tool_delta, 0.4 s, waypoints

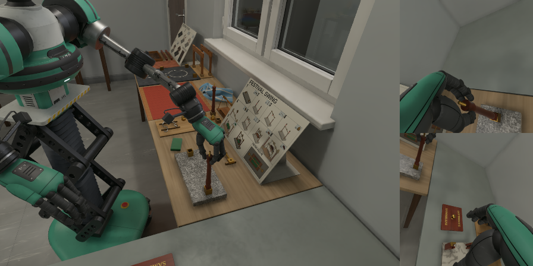R -305 439 335, 0 100 0, 99 0 -15, 96, tips 15 -12 123, 21 106 124, 4 106 125, -13 107 122, -28 104 102. L 37 508 580, 2 100 0, -85 1 52, 16, tips 14 -30 124, 24 -61 125, 6 -62 125, -10 -43 56, -22 -42 51. Base. Camera 697, 1 58 82, 100 -1 0

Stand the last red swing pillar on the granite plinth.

R500500500 L500500500500500500522t500510500i500488500m500489500r500502505l500502505 B500500500
